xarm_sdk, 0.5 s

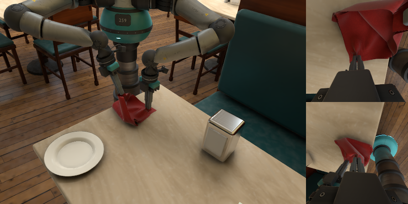R 269 12 858, -1 31 -95, -70 -68 -21, 2. L 254 128 780, 0 -1 -100, -66 -75 1, 2. Camera 1052 160 1429, -79 -1 -62, -5 100 5
right.set_servo_cartesian([268.9, 11.9, 858.1, -167.3, 12.8, -43.0])
right.set_gripper_position(17)
left.set_servo_cartesian([254.0, 127.6, 780.1, 179.5, -0.3, -41.0])
left.set_gripper_position(20)

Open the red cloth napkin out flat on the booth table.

right.set_servo_cartesian([268.8, 12.1, 877.1, -167.3, 12.8, -43.0])
right.set_gripper_position(0)
left.set_servo_cartesian([262.4, 136.5, 836.0, 179.4, -0.2, -41.0])
left.set_gripper_position(43)
